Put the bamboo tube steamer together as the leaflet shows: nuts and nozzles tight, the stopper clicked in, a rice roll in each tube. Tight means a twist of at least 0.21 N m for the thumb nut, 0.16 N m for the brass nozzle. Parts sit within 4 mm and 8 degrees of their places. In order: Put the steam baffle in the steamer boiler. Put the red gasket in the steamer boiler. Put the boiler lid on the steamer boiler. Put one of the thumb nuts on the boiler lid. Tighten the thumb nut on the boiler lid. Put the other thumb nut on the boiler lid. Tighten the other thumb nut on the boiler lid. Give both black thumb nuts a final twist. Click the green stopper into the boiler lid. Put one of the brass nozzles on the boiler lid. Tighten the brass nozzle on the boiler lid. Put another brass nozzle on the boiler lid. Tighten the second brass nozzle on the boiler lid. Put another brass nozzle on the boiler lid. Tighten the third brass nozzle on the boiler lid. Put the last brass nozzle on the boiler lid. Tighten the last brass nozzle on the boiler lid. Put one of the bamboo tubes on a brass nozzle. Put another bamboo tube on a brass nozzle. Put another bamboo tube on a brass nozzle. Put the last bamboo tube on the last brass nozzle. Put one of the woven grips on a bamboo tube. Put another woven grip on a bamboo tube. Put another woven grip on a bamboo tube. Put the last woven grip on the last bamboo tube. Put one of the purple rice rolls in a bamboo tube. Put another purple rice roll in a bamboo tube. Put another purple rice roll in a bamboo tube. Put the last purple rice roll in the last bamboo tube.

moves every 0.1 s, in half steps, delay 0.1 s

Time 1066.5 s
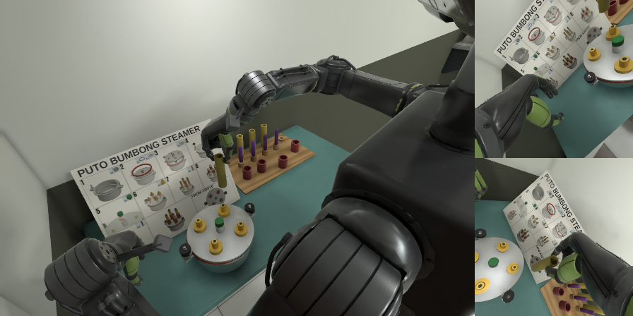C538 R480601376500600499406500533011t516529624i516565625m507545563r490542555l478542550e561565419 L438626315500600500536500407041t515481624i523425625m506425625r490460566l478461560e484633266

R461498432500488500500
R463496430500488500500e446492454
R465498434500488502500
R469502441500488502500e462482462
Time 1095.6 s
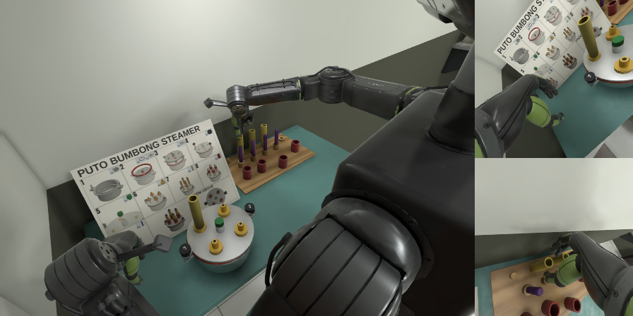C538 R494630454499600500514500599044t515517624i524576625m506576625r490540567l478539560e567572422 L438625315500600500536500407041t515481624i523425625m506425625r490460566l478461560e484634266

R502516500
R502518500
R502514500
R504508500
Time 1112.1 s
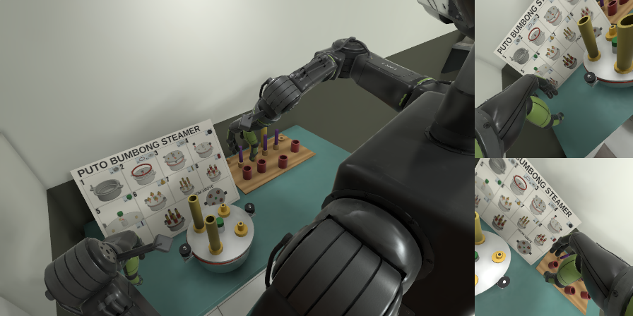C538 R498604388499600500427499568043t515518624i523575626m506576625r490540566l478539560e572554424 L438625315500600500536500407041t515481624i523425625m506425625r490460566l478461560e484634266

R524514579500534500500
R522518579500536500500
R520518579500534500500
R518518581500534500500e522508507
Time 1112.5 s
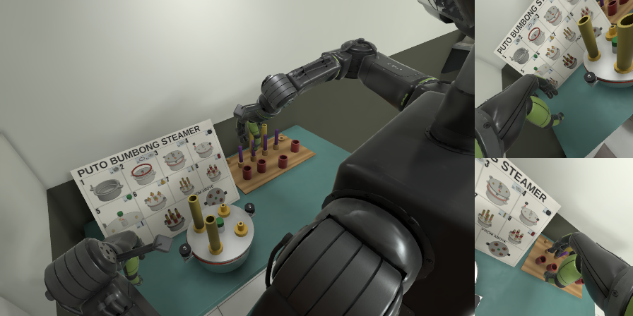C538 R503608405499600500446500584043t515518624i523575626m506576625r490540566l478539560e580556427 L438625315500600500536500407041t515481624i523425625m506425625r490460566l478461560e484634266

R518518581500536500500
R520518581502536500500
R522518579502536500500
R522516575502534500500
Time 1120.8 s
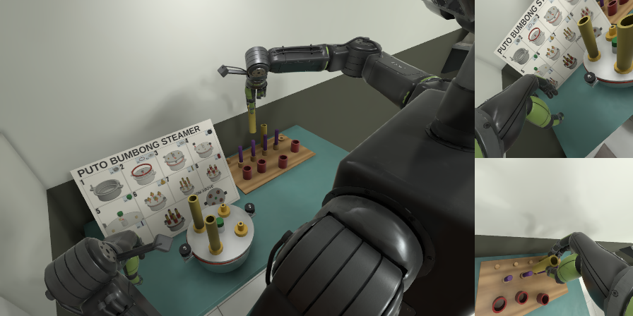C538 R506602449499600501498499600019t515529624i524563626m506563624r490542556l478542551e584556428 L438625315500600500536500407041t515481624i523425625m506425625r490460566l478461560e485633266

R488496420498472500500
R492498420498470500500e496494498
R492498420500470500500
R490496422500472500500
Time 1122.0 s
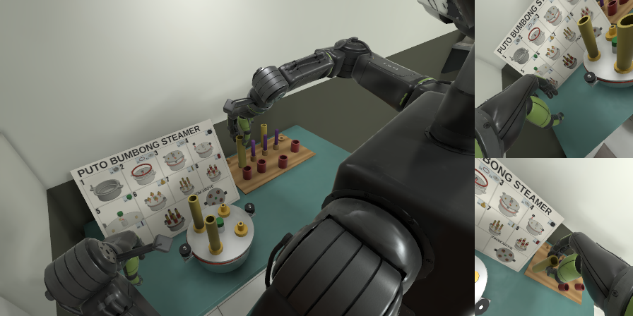C538 R495602398498600501438498579019t515529624i524563626m506563624r490542556l478542551e573554424 L438625315500600500536500407041t515481624i523425625m506425625r490460566l478461560e484634266

R472496421498474500500
R474496423500476500500
R476500425500476500500
R474500425500474502500
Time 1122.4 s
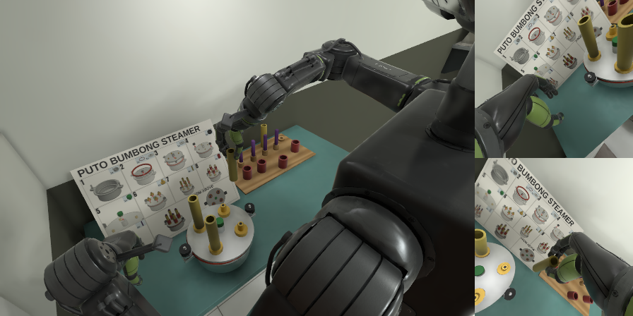C538 R488601381499600500425499566019t515529624i523563625m506562624r490543556l478542551e563553419 L438626315500600500536500407041t515481624i523425625m506425625r490460566l478461560e485633266

R477500433500476502500
R484502449500480500500e473498479
R490504466500486500500
R495506480
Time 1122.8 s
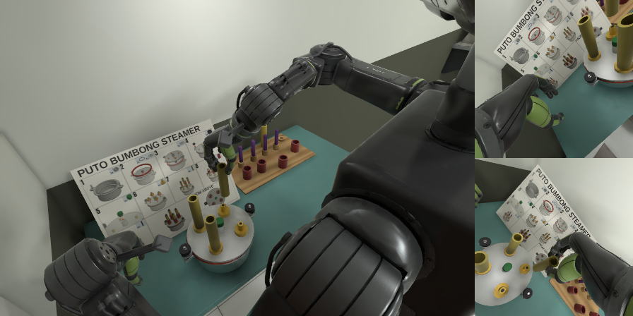C538 R483602367498600500414498552019t515529624i523563625m506562624r490543556l478542551e554554414 L438626315500600500536500407041t515481624i523425625m506425625r490460566l478461560e485633266

R499508488
R502510496
R502510498
R502506500
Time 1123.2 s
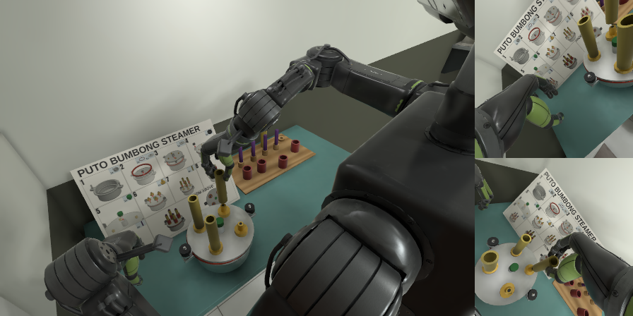C538 R482604364498600500413498549019t515529624i523563625m506562624r490543556l478542551e552555412 L438625315500600500536500407041t515481624i523425625m506425625r490460566l478461560e484634266

R502504500
hold
hold
hold
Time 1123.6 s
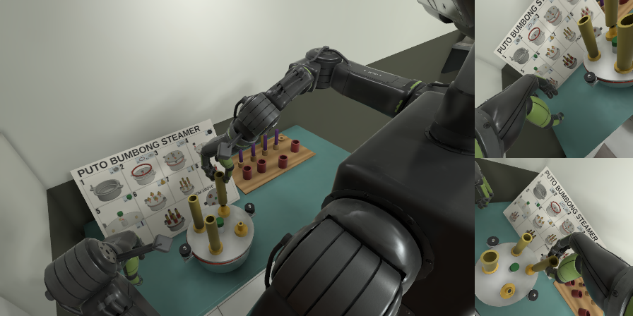C538 R482606364498600500413498549019t515529624i523563625m506562624r490543556l478542551e552556412 L438626315500600500536500407041t515481624i523425625m506425625r490460566l478461560e484634266

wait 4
R504498500498500500500
R502500498
R502500498496500500500
R502500498496500500500i499492498m500498500
R502500500496500500500
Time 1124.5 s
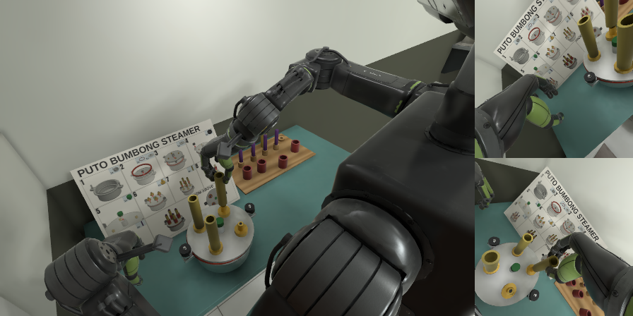C538 R482606364498600499413499549019t515529624i523563625m506562624r490543556l478542551e552556412 L438626315500600500536500407041t515481624i523425625m506425625r490460566l478461560e484634266

R502500500496500498500
R504500500
R504500500498500500500
hold
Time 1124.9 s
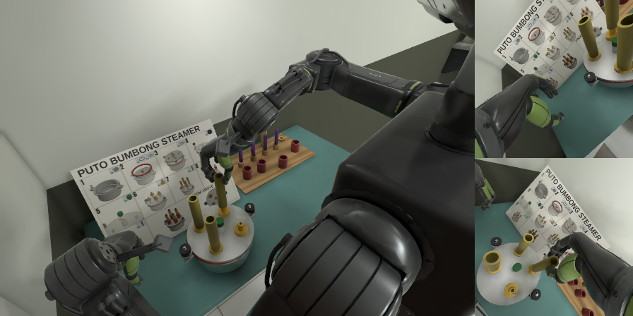C538 R481606363499600496413501549019t515529624i524563626m506563625r490543556l478542551e553557413 L438626315500600500536500407041t515481624i523425625m506425625r490460566l478461560e484634266

hold
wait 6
R504498502502500500500
hold
R502498500502500502500
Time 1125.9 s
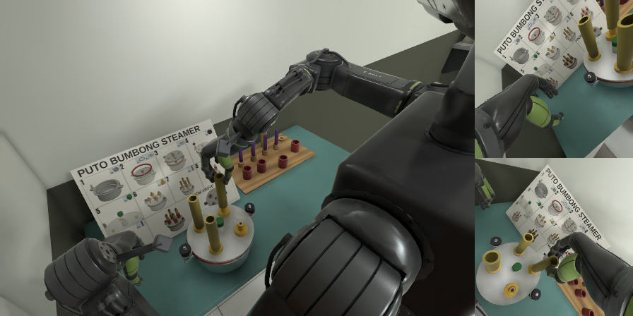C538 R482607364499600496413501549019t515529624i524563626m506563625r490543556l478542551e553557413 L438626315500600500536500407041t515481624i523425625m506425625r490460566l478461560e484634266

R502498500
hold
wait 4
R504500500
hold
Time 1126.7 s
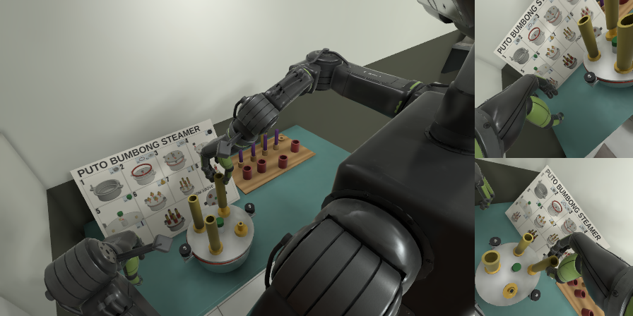C538 R481607364499600497413500549019t515529624i524563626m506563625r490543556l478542551e553557413 L438626315500600500536500407041t515481624i523425625m506425625r490460566l478461560e484634266

R504502500
R502504500
R502504500
R504504500
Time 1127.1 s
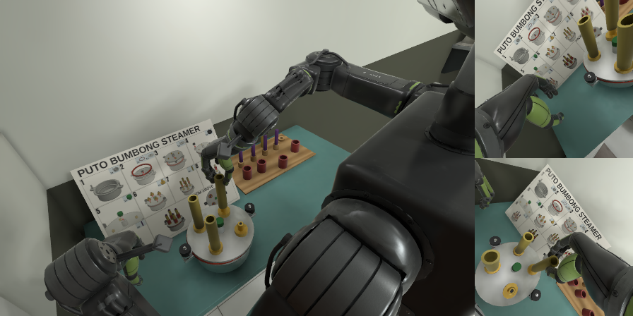C538 R481608364499600497413500549019t515529624i524563626m506563625r490543556l478542551e553558413 L438626315500600500536500407041t515481624i523425625m506425625r490460566l478461560e484634266

R504506500
R504508500
R504508500
R504508500
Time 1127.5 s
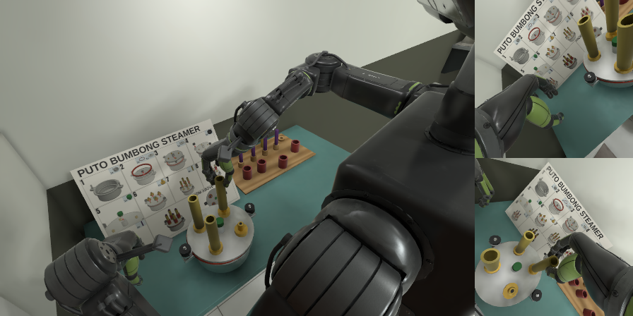C538 R482609364499600497413500549019t515529624i524563626m506563625r490543556l478542551e553559413 L438626315500600500536500407041t515481624i523425625m506425625r490460566l478461560e484634266

R504506500
R504506500
R504504500
R502504500
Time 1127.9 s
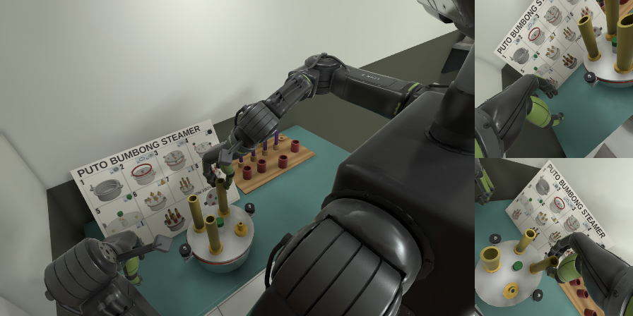C538 R482611364499600497413500549019t515529624i524563626m506563625r490543556l478542551e553560413 L438626315500600500536500407041t515481624i523425625m506425625r490460566l478461560e484634266

R502504500
hold
R504502502
hold
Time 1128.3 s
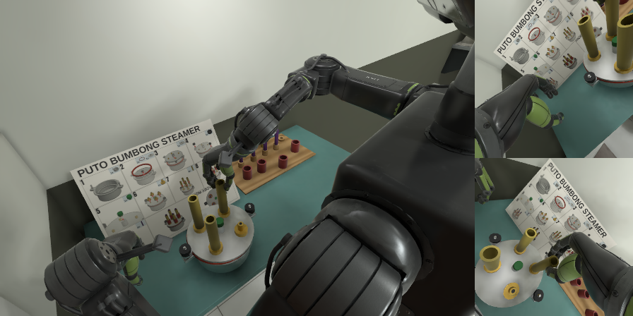C538 R482612364499600497413500549019t515529624i524563626m506563625r490543556l478542551e553561413 L438626315500600500536500407041t515481624i523425625m506425625r490460566l478461560e484634266

R502500500
R502500498
hold
hold
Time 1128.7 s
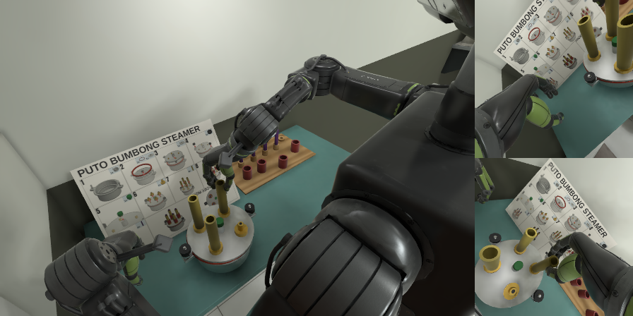C538 R482613364498600497413500549019t515529624i524563626m506563625r490543556l478542551e553561413 L438625315500600500536500407041t515481624i523425625m506425625r490460566l478461560e484634266

R502500500
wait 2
R504500500
Rt501505499i499496499
Rt501500500i500500501m500499500
Rt500498500i500502500m500502500
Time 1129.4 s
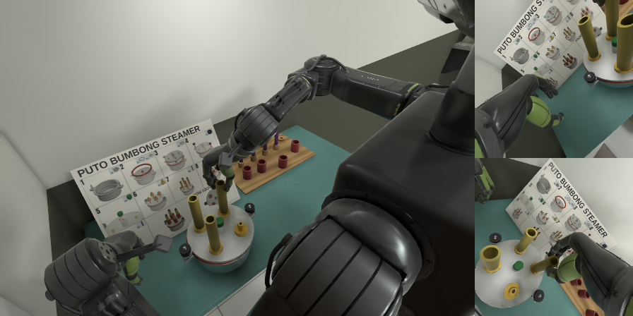C538 R482613364499600497413500549019t515529624i524563626m506562625r490543556l478542551e553561413 L438626315500600500536500407041t515481624i523425625m506425625r490460566l478461560e484634266

Rt500496500i500504500m500505500
Rt500490500i500511499m500512500r500499502l500499501
Rt500489499i500513499m500511500r500498504l501498505
Rt500493500i500509500r500499503l500499503
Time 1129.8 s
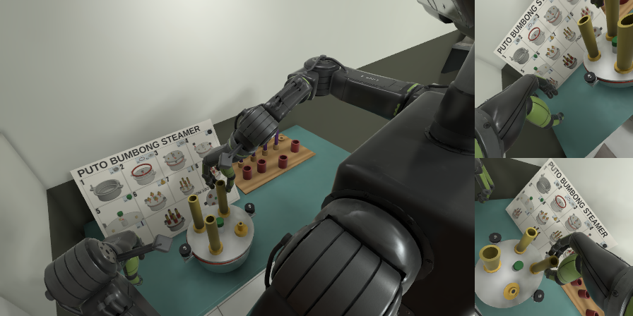C538 R482613364499600497413500549034t515522625i524570626m506571625r490542557l478541552e553561413 L438626315500600500536500407041t515481624i523425625m506425625r490460566l478461560e484634266

Rt500498500i500503500r500499506l501498505
Rl500499504
Rr500499505
Rr500500502l500500502
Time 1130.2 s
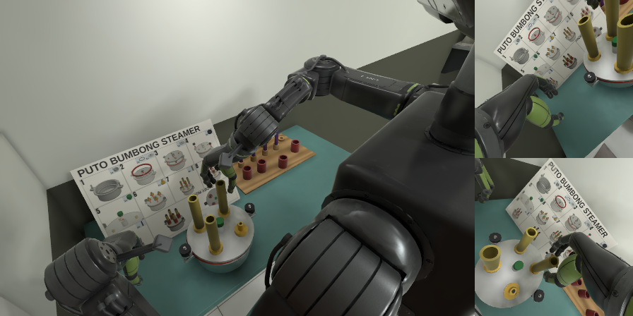C538 R482613364499600497413500549044t515517624i524576626m506575625r490541564l478539558e553561413 L438625315500600500536500407041t515481624i523425625m506425625r490460566l478461560e484634266

Rr500500502
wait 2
R502492500
R502486500
R502480500e498482496
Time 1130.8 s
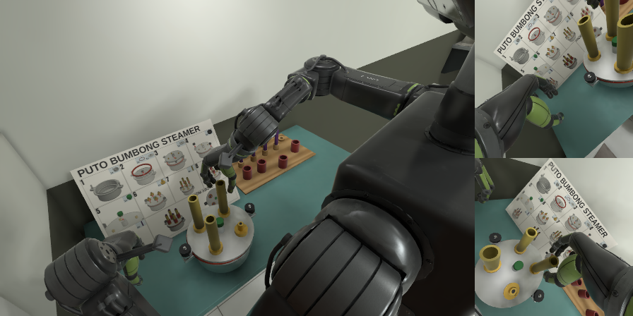C538 R482613364499600497413500549043t515517625i524576626m506575625r490540566l478539559e553561413 L438626315500600500536500407041t515481624i523425625m506425625r490460566l478461560e484634266

R504474500
R504470500
R502468502
R504468508
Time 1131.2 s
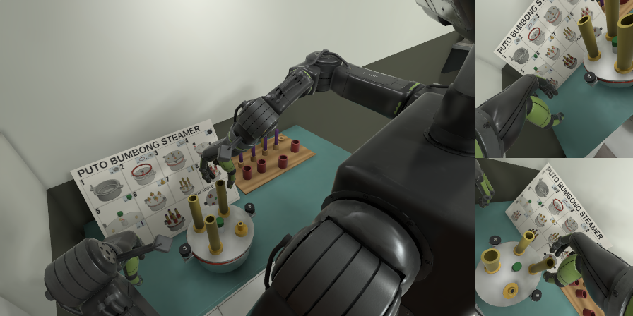C538 R482608364499600497413500549043t515517625i524576626m506575625r490540566l478539559e553558413 L438625315500600500536500407041t515481624i523425625m506425625r490460566l478461560e484634266

R511472518500502500500
R522480539502514500500
R531488561502526498500
R533496571502530498500
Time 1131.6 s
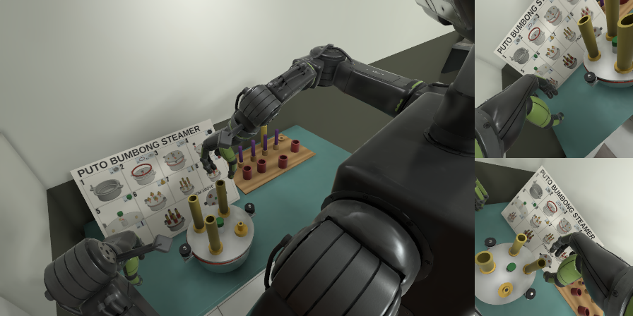C538 R483603368499600497415500553043t515517625i524576626m506575625r490540566l478539559e556555415 L438626315500600500536500407041t515481624i523425625m506425625r490460566l478461560e484634266

R533502573502530500500e537496524
R536506576502530500500
R536508580502530500500
R536510580502530498500
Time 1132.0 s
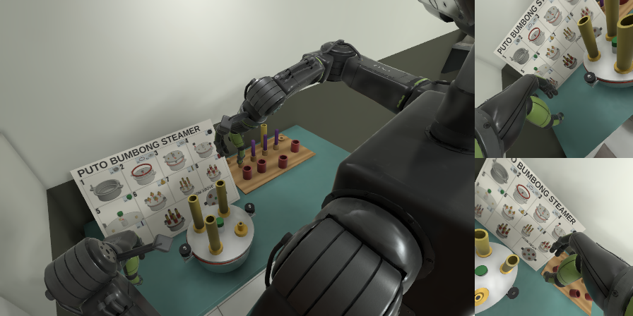C538 R490603384499600499429500571043t515517625i524576626m506575625r490540566l478539559e565554420 L438625315500600500536500407041t515481624i523425625m506425625r490460566l478461560e485633266

R536508580502528498500
R538510578502528498500e545502520
R540512578502528500500
R540512576502526500500
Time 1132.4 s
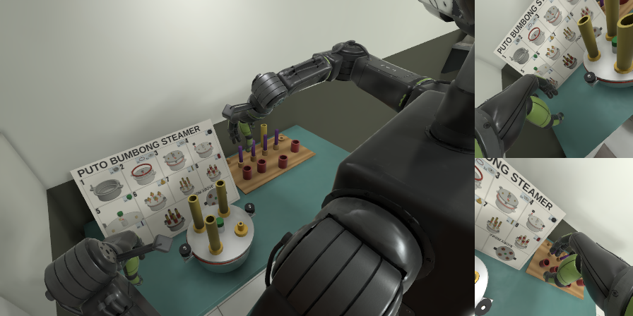C538 R498606402500600500446500584043t515517625i524576626m506575625r490540566l478539559e574556425 L438625315500600500536500407041t515481624i523425625m506425625r490460566l478461560e485633266

R540514574500526500500
R540514574500526500500
R540514574500526500500e541506510
R540516576502526500500
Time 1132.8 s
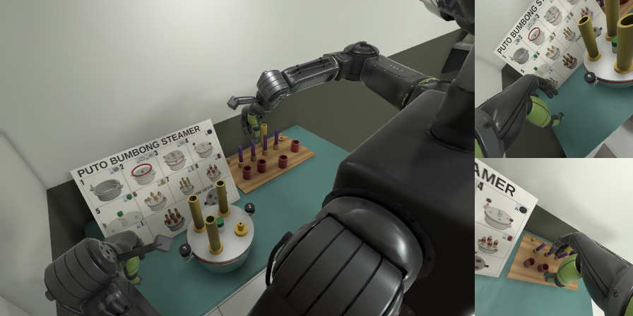C538 R506609418500600500464500593043t515517625i524576626m506575625r490540566l478539559e584559428 L438626315500600500536500407041t515481624i523425625m506425625r490460566l478461560e485633266

R540516576502526500500
R540518574500524500500
R540516574500524500500
R536514576502526500500e526504503
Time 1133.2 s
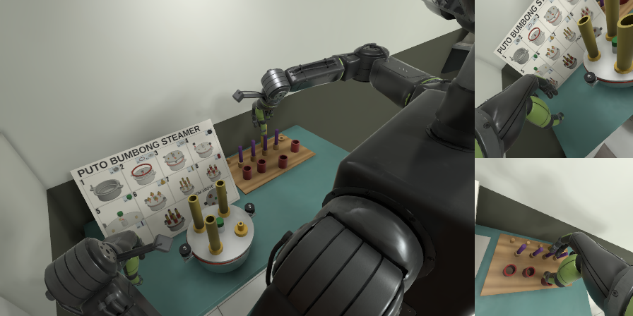C538 R514613435500600500482500598043t515517625i524576626m506575625r490540566l478539559e593561430 L438625315500600500536500407041t515481624i523425625m506425625r490460566l478461560e485633266

R534512575502526500500
R534514575500526500500
R531514573500524502500
R523518569502520500500
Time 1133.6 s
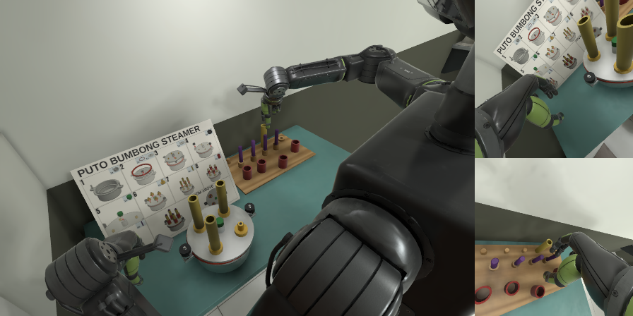C538 R521616451500600500501500600043t515517625i524576626m506575625r490540566l478539559e598562431 L438625315500600500536500407041t515481624i523425625m506425625r490460566l478461560e484634266

R513518561502516500500
R498518552
R490518543e480504499
R486518537
